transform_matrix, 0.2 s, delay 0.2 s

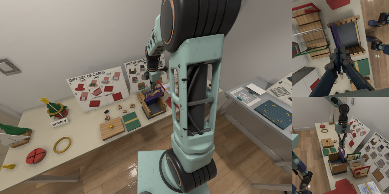R 497 58 228, 2 -6 -100, -92 -39 0, 1. Base. Camera -3 131 737, 65 -3 -76, -5 -100 0
matrix: 0.387 -0.922 0.024 0.497 -0.920 -0.388 -0.061 0.058 0.065 0.002 -0.998 0.228; gripper: 0.001
base: 0.000 0.000 0.000

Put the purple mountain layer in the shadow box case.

matrix: 0.388 -0.921 0.027 0.495 -0.919 -0.388 -0.060 0.062 0.066 -0.001 -0.998 0.206; gripper: 0.000
